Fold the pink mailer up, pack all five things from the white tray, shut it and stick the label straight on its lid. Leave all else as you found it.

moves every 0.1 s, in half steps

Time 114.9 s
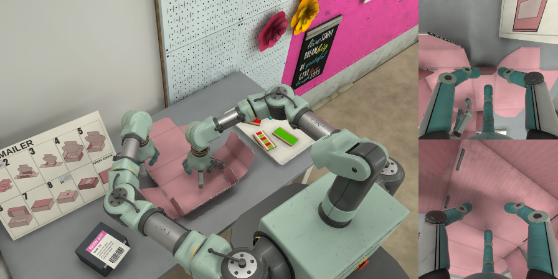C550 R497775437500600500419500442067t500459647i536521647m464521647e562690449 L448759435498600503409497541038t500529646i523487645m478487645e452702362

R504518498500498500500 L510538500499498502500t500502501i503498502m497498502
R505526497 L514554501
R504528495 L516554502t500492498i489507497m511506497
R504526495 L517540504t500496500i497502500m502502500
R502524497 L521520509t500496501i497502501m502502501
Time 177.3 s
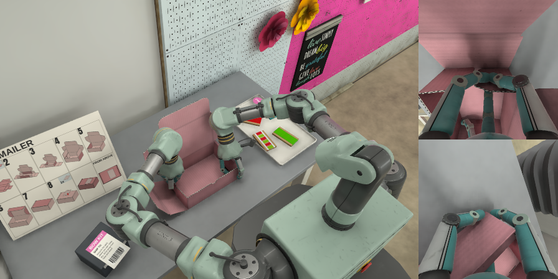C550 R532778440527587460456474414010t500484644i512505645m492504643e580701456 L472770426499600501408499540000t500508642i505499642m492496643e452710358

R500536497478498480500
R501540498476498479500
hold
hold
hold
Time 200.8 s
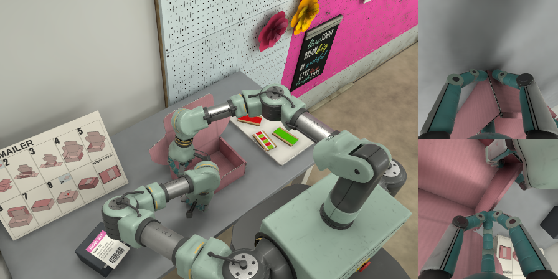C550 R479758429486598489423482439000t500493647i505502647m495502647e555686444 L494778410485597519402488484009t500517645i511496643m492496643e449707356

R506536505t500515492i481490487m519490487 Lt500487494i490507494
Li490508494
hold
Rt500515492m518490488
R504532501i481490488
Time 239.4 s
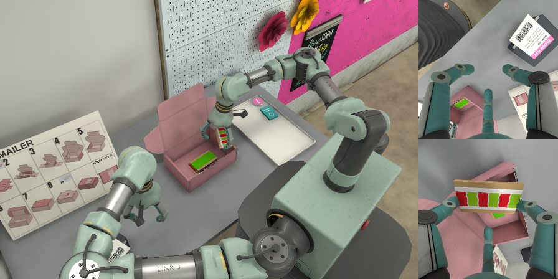C550 R511752466484599495474491404088t500436646i550535646m474515644e588683489 L461732374500600500415500448059t500538646i532481646m468481646e448674305

R368498421501514503500t499512500i492482500m490506502
R387496433501512503500t499510501i494485501m489507502
R424496456t499508501i494487501m490506502
Ri493489501m492504501
Rt499510501i490486500m499501500
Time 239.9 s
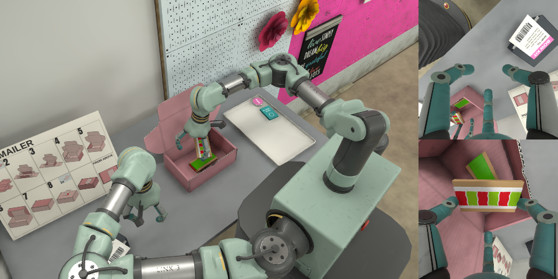C550 R490752454483599497467492406101t500435646i553534646m459523647e566683480 L461732374500600500415500448059t500538646i532481646m468481646e448674305

Rt499516501i485483500m506496499
Rt500521500i479479498m513492497
Rt499522500i479479498m512493498
R503504499t499518501i482479499m505497500
R504538501t499514501i487480500m497502501
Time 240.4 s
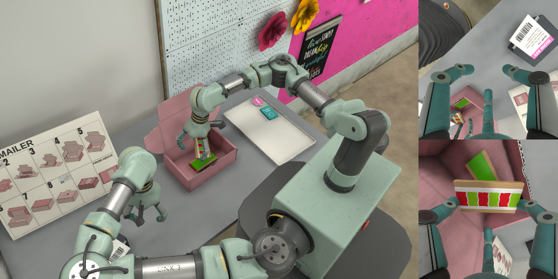C550 R490753454483598497467491406090t500436646i551535646m471517645e566683480 L461732374500600500415500448059t500538646i532481646m468481646e448674305

R506576502t499511501i491483500m491505502
R509598505t499509500i493486500m490506501
R509596505t499508501i493488501m491505501
R507574504
R504550499t499511501i489485500m501500500
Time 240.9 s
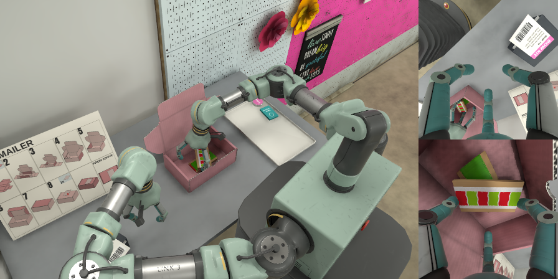C550 R491770454483598497467491406101t500435646i553534646m459523647e566694479 L461732374500600500415500448059t500538646i532481646m468481646e448674305

R504528499t499516501i484482500m507496499
R505514497t500514501i484487500m508495499
R501504498t500505501i495495501m501500500
R498500499t500499500i502500500m494503501
Rt500497500i504500500m491505501
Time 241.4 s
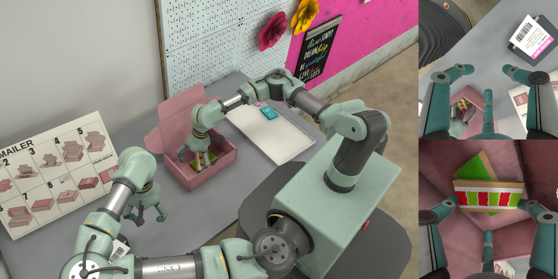C550 R491772454483598497467492406098t500434646i552535646m464521646e566697479 L461732374500600500415500448059t500538646i532481646m468481646e448674305

R500496500t500496499i504501500m492504500
Rt500496499i504501500m494504500
R502486501t500492500i510504500m482510500
R506454502t500491500i511504500m480512500
R513418506498504499500t500506501i495494500m506497499
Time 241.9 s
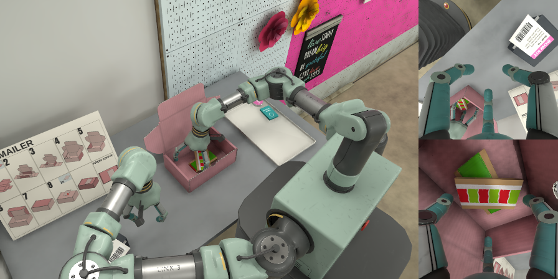C550 R490769454483598497467491406130t500424646i565539646m442533647e565696479 L461732374500600500415500448059t500538646i532481646m468481646e448674305

R537392521497514497500t500523501m508496499
R571386540496526494500t500521500i490493500m508495499
R611414560494540492500i490494500m507496500
R640448574494550492500t500501500i489494500m510494500
R659474580493558489500t500499500i489494500m510494500
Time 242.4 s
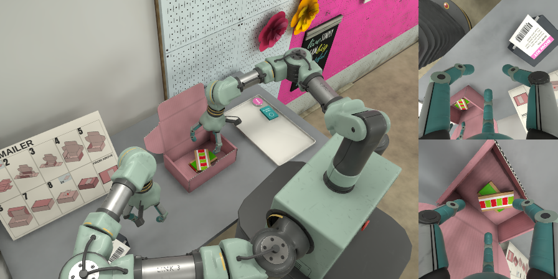C550 R507753464485599498447490416089t500445647i547527646m459524647e579682486 L461732374500600500415500448059t500538646i532481646m468481646e448674305

R666484584493560489500t500502500i489494500m504498500
R667492589493560489500t500507500i491494500m504498500
R662498596495560490500t500509500i496497500
R648506608495558490500t500511500i496498500
R631512619497556491500t500504500i494496499m507496499
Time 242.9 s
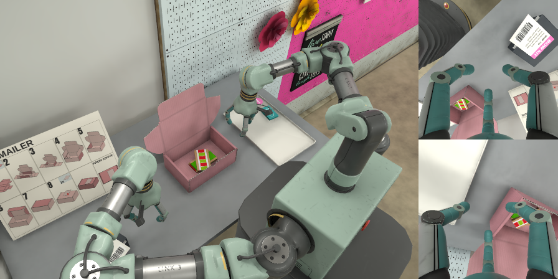C550 R536752481491600499419492441072t500454647i538522646m463521647e610679492 L461732374500600500415500448059t500538646i532481646m468481646e448674305

R615516631497554491500t500502500i498499500m501499500e592504497
R605518640499552491500t500504499i496498499m504497499e571504494
R604522644499550491500t500502500i501501500m497501500
R605524642501550492500
R601522635501548492500i502501501
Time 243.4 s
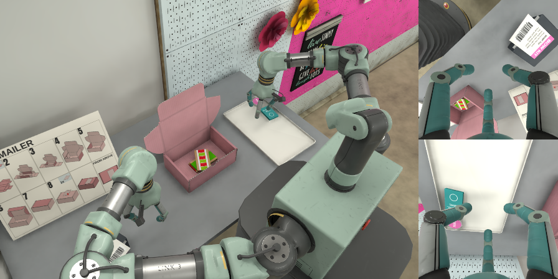C550 R559757511496600499403496477066t500458646i535520646m465520646e626680491 L461732374500600500415500448059t500538646i532481646m468481646e448674305

R592518623501544492500
R575514603502536494500
R558510578501528496500
R537506548
hold
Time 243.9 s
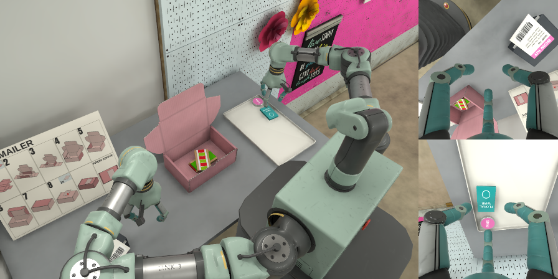C550 R572760529499600499400499498067t500458647i536521647m464520646e629683491 L461732374500600500415500448059t500538646i532481646m468481646e448674305

R508498509503504499500
hold
hold
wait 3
R499496496
hold
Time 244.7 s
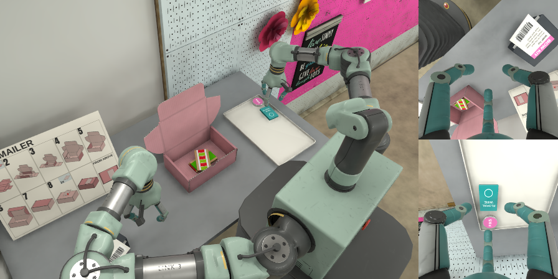C550 R572760530500600500400500499067t500458647i536521647m464520646e629683491 L461732374500600500415500448059t500538646i532481646m468481646e448674305

hold
hold
R501532498500502500500t500499500i501501500m499501500
R501564498500504500500
R503586497500506500500
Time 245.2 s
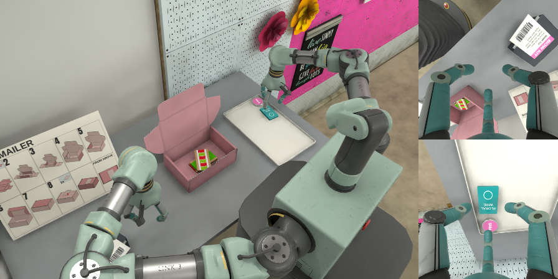C550 R572764530500600500400500500069t500458646i537521647m464521646e628685491 L461732374500600500415500448059t500538646i532481646m468481646e448674305

R505584497500506500500
R505558497
hold
R503510499
hold
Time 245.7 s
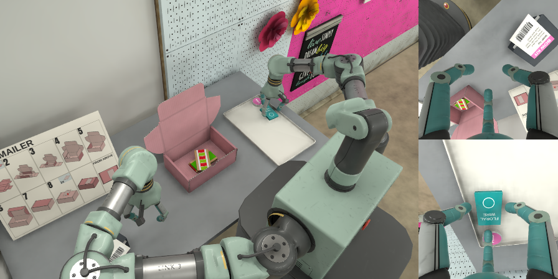C550 R573775530500600500400500503069t500457646i537522647m463521646e626690491 L461732374500600500415500448059t500538646i532481646m468481646e448674305

hold
hold
R496498494
R492500491e487496502
R492506491
R496512492
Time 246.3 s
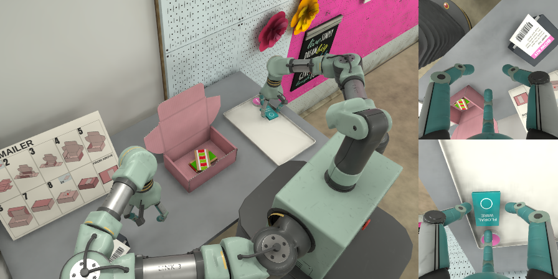C550 R572776529500600500400500502069t500457646i537522647m463521646e625690491 L461732374500600500415500448059t500538646i532481646m468481646e448674305

R497516495
R499516496t500504500i496498500m503498500
R501510498t500512500i490494500m510494500
R500504500500498500500t500512500i490494500m510494500
Rt500512500i489494500m510494500
